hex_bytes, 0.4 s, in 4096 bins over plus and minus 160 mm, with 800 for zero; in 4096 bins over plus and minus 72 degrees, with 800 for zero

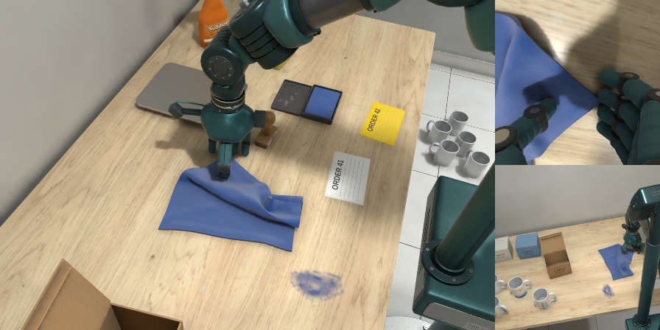R -13 691 626, 0 100 -1, 8 1 100, 45, tips 0 -33 144, 35 31 146, 12 30 146, -12 30 146, -35 31 147. Camera 1510, 3 75 66, 100 -4 0

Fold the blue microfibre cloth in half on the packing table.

8057BD800800800800BBE8008248098007B88018007BD8018007B88008007B3801
